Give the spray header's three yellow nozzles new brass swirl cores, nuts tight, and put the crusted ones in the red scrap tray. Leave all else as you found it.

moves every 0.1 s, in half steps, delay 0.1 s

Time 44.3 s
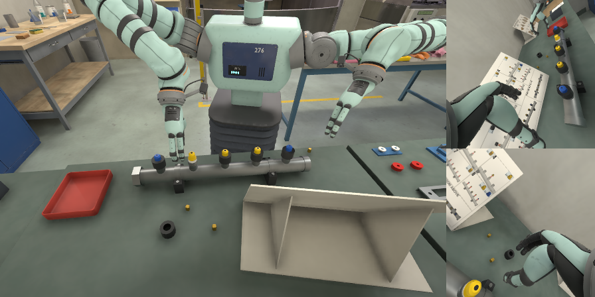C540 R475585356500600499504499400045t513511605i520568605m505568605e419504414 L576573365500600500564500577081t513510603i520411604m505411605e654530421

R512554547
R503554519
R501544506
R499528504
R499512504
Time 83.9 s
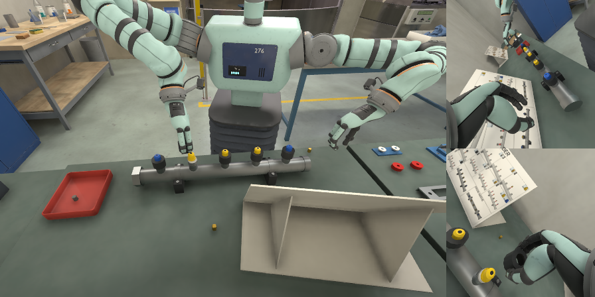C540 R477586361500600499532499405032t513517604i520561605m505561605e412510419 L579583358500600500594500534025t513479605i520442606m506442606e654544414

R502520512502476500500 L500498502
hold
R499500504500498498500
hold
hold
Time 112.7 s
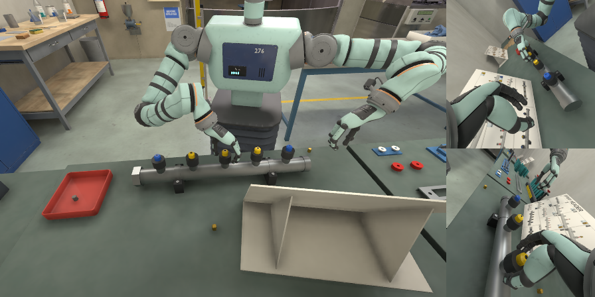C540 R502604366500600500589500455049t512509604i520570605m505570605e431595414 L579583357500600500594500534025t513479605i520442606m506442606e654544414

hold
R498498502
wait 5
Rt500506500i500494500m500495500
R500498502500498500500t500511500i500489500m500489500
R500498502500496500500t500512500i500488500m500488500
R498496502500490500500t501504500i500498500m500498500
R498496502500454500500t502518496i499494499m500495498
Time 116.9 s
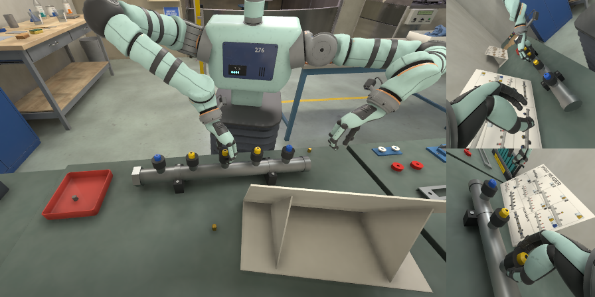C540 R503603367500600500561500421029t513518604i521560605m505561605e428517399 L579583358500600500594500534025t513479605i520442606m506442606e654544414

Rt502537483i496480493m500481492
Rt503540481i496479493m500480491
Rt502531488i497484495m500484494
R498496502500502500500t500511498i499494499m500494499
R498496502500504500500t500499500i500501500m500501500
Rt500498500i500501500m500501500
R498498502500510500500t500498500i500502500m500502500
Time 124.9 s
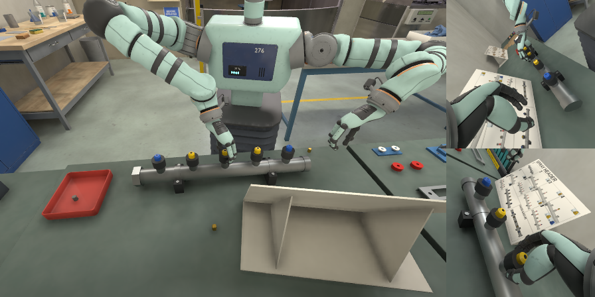C540 R502603367500600500540500408036t512516604i521564605m506565606e433518396 L579583358500600500594500534025t513479605i520442606m506442606e654544414

R502496502500610500500t500494500m499505500
R502498502500612502500t501498500i499502500m499502500
R499498504500610502500m499499500
R497498504498610502500
R499496504498610502500
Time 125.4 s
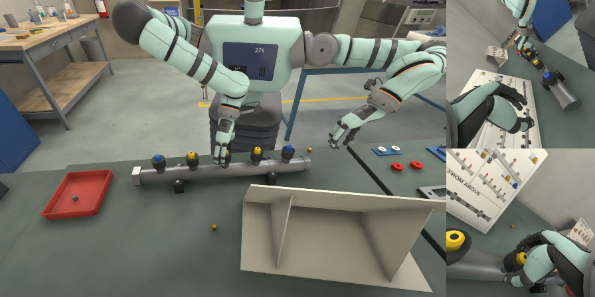C540 R502603366501600501442501418047t513510605i520570605m505570606e455520388 L579583357500600500594500534025t513479605i520442606m506442606e654544414

R499496504500610502500i500499500
R499498504500610500500
R499498504500610500500e522548488
R498498502500610500500
R498498502500608500500
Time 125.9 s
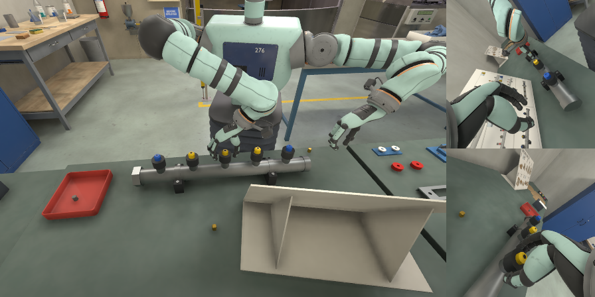C540 R502603367500600500400500510047t513510605i520569605m505569606e463530384 L579583358500600500594500534025t513479605i520442606m506442606e654544414

R500498502500608500500
R499498504500608500500
R497498504500608498500
R495500503500608498500e444578507
R496500501500608500500
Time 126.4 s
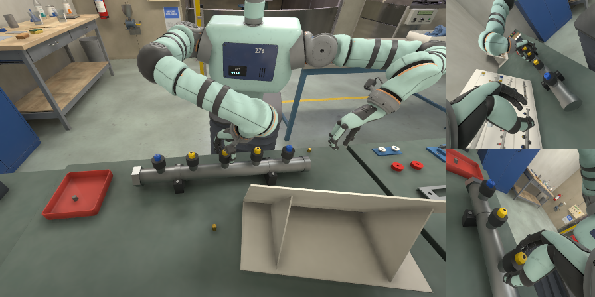C540 R503603367500600500458500591046t513510605i520569605m505569606e454546384 L579583357500600500594500534025t513479605i520442606m506442606e654544414

R498498502500608500500
R499498504498610500500e437598536
R499498504498610500500
R498498502498610498500
R498500502500610498500
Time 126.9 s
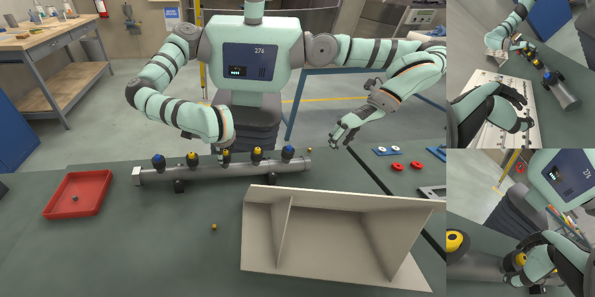C540 R503603367499600500557500582046t513510605i520569605m505569606e437572395 L579583357500600500594500534025t513479605i520442606m506442606e654544414

R498498502500602498500e472588558
R500496502500562498500
R500498502500522498500
hold
hold
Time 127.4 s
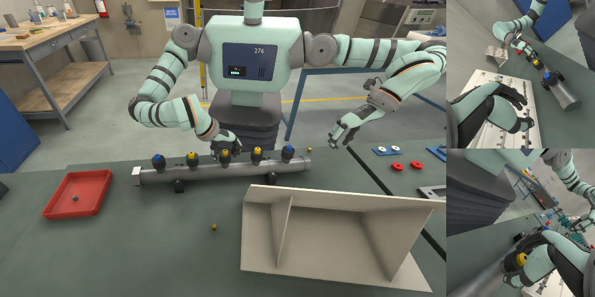C540 R502603367500600501594499535046t513510605i520569605m505569606e433584403 L579583358500600500594500534025t513479605i520442606m506442606e654544414

hold
hold
R499496504498498502500t500506500i500494500m500494500
Rt500511500i500489500m500488500
R498498502500496500500t500506499i500497499m500497499
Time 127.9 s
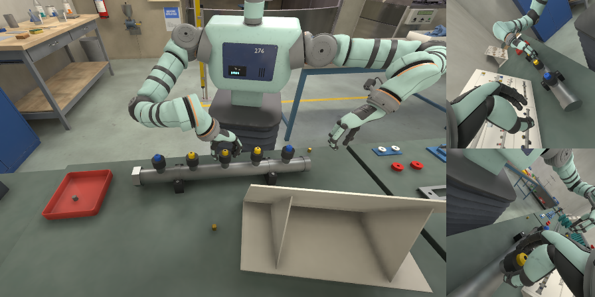C540 R503603367500600500593500536038t513514605i520564606m505564606e433584403 L579583357500600500594500534025t513479605i520442606m506442606e654544414

R498498502500488500500t501520495i499491498m500491497
R500498502500454500500t503535487i498485496m500485494
R499496504500416500500t505544479i497478493m499479491
R501496504500398500500t505542479
R501496504500392500500t505544477i498476492m500478491
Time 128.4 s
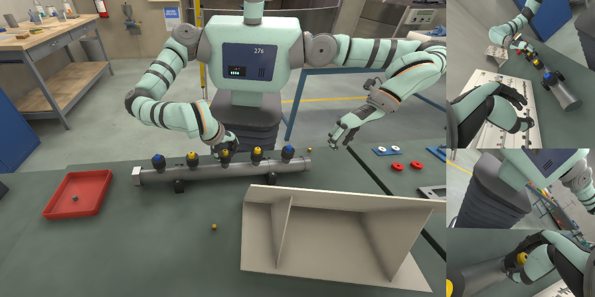C540 R502603366500600500561500579029t514518604i519561605m503560604e438570394 L579583357500600500594500534025t513479605i520442606m506442606e654544414

R501496504500390500500e563406450
R499496504500390502500
R499496506500390502500t504543479i497478493m499480492
R497496504500390500500t504539482i496481494m498482493
R497496504500390500500t504536485i496483495m498484494
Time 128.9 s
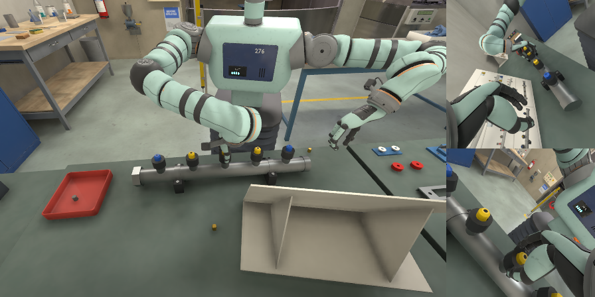C540 R503603366501600500463500593029t513518604i522560605m506560605e455545384 L579583357500600500594500534025t513479605i520442606m506442606e654544414

R497496504498388502500t503532488i497485496m498485495
R499496504500388502500t503530489i498486496m499486495e540446501
R499496504500388502500m499487495
R497496504500390500500t503529490
R497496504500390500500t502528490
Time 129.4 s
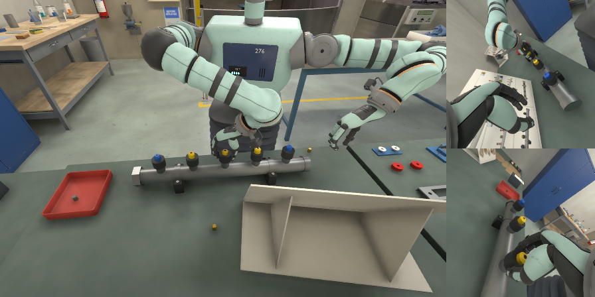C540 R503603366500600500401500514030t513518604i521561605m504560605e463529384 L579583357500600500594500534025t513479605i520442606m506442606e654544414

R497496504500390500500t502530489i498485496
R497496504500390500500t502532488i498484496m500486495e470464511
R497496504500390500500t502535485i497482494m500484494
R497496504500390500500t502536485
R497496504498390500500i497481494
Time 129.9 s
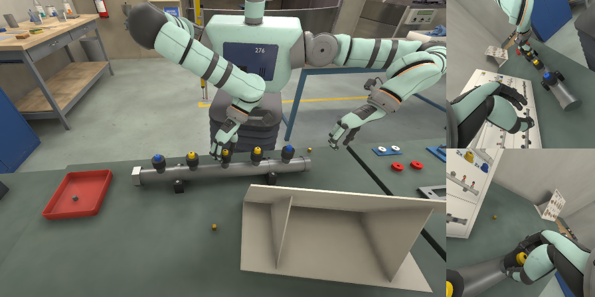C540 R503603366499600500438500421029t514518604i520561605m504560605e455519388 L579583358500600500594500534025t513479605i520442606m506442606e654544414

R497496504500390498500e417490525
R497496504500390498500t502537484m501484494
R497496504500390498500
R497496504500390498500
R499496504500398498500
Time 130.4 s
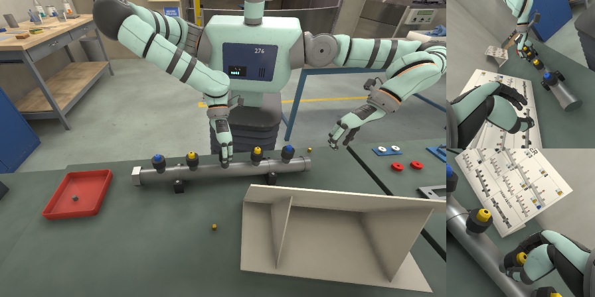C540 R502603366499600500537501407030t513518604i519561605m505560605e432518396 L579583357500600500594500534025t513479605i520442606m506442606e654544414

R499496504498438498500
R499496504498478498500t503535485
R497496504500496498500t502533487i499483495m500484494
Rt501526491i499486496m500487495
Rt501522494i499489498m500490497
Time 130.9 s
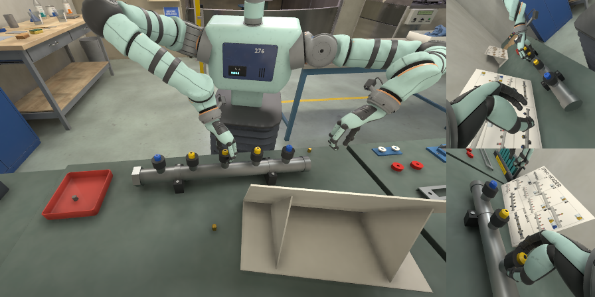C540 R502603367500600500562500421030t512518604i520561605m505561605e428517399 L579583357500600500594500534025t513479605i520442606m506442606e654544414

Rt500508498i499496499m500496499
R499496504500502500500t500499500i499500500m499500500
R500496502500504500500t500499500i499501500m500501500
R500496502500512500500t500498500i499501500m500501500
R497498504500546500500t501498500i500502500m500502500
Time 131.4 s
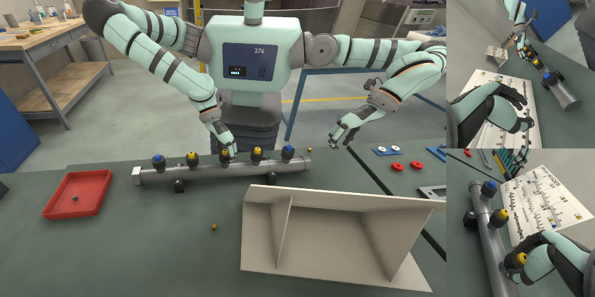C540 R503603367500600500558500418035t512516604i519563605m505563606e428517399 L579583357500600500594500534025t513479605i520442606m506442606e654544414

R497498504500582500500t501494500i500506500m500505500
R500498502500602500500t501492500i500510500m500508500
R502498502500608500500t500495500i500509500e588496460
R502496502498608500500i500503500m500502500
R500496502498610502500i501497500m500499500
